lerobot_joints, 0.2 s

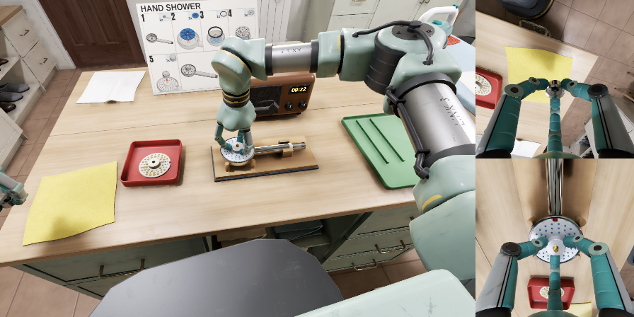R joints 95 29 -102 95 -116 97 74, 521 -130 69, 1 -1 -100, -80 61 -1, 27, tips 0 -21 147, 20 12 147, -17 10 146. L joints 89 65 -78 112 -130 124 136, 435 353 140, 0 0 -100, -67 74 0, 24, tips 0 20 147, 17 -10 146, -18 -9 146. Torso joints 362. Base. Head -15 50. Camera 101 -18 532, 62 -17 -77, -26 -97 0
{"right_j1.pos": 95.4, "right_j2.pos": 28.6, "right_j3.pos": -101.8, "right_j4.pos": 94.9, "right_j5.pos": -116.2, "right_j6.pos": 96.9, "right_j7.pos": 73.5, "right_grip.pos": 19, "right_thumb_x.pos": 0.0, "right_thumb_y.pos": -20.8, "right_thumb_z.pos": 146.7, "right_index_x.pos": 20.3, "right_index_y.pos": 12.2, "right_index_z.pos": 146.5, "right_middle_x.pos": -17.2, "right_middle_y.pos": 10.4, "right_middle_z.pos": 146.2, "left_j1.pos": 88.8, "left_j2.pos": 64.6, "left_j3.pos": -78.3, "left_j4.pos": 111.9, "left_j5.pos": -129.9, "left_j6.pos": 124.2, "left_j7.pos": 136.3, "left_grip.pos": 17, "left_thumb_x.pos": 0.0, "left_thumb_y.pos": 20.2, "left_thumb_z.pos": 146.6, "left_index_x.pos": 17.1, "left_index_y.pos": -9.8, "left_index_z.pos": 146.1, "left_middle_x.pos": -17.7, "left_middle_y.pos": -9.5, "left_middle_z.pos": 146.4, "t1.pos": 362.2, "forward.pos": 0.0, "left.pos": 0.0, "turn_left.pos": 0.0, "pan.pos": -15.0, "tilt.pos": 49.9}

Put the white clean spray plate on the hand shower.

{"right_j1.pos": 95.2, "right_j2.pos": 28.5, "right_j3.pos": -101.8, "right_j4.pos": 94.9, "right_j5.pos": -116.4, "right_j6.pos": 96.7, "right_j7.pos": 73.7, "right_grip.pos": 9, "right_thumb_x.pos": 1.0, "right_thumb_y.pos": -6.9, "right_thumb_z.pos": 140.7, "right_index_x.pos": 3.4, "right_index_y.pos": -0.8, "right_index_z.pos": 136.6, "right_middle_x.pos": -4.3, "right_middle_y.pos": 3.4, "right_middle_z.pos": 140.1, "left_j1.pos": 88.8, "left_j2.pos": 64.6, "left_j3.pos": -78.3, "left_j4.pos": 112.0, "left_j5.pos": -129.9, "left_j6.pos": 124.3, "left_j7.pos": 136.3, "left_grip.pos": 6, "left_thumb_x.pos": 0.0, "left_thumb_y.pos": 10.6, "left_thumb_z.pos": 142.4, "left_index_x.pos": 7.1, "left_index_y.pos": -3.4, "left_index_z.pos": 141.1, "left_middle_x.pos": -7.2, "left_middle_y.pos": -2.0, "left_middle_z.pos": 141.3, "t1.pos": 362.2, "forward.pos": 0.0, "left.pos": 0.0, "turn_left.pos": 0.0, "pan.pos": -14.9, "tilt.pos": 49.9}
